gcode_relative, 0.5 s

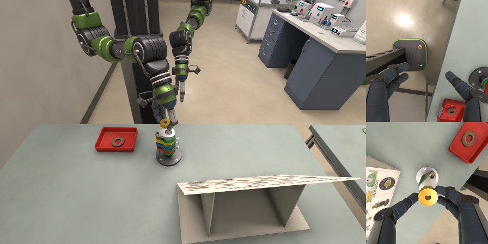R 492 41 1056, 0 -1 -100, -92 -39 0, 32, tips 0 -24 145, 12 24 146, -12 25 147. L 244 155 990, 0 -1 -100, 99 -11 0, 73, tips 0 46 146, 12 -44 146, -12 -45 147. Base. Camera 919 -17 1482, -68 19 -70, 24 97 4

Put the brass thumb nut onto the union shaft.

T1 G91 G1 X-0.8 Y1.9 Z-17.2 A-0.3 B0.0 C0.4 S17.4
T2 G91 G1 X0.0 Y0.0 Z0.0 A0.0 B0.0 C0.0 S73.7
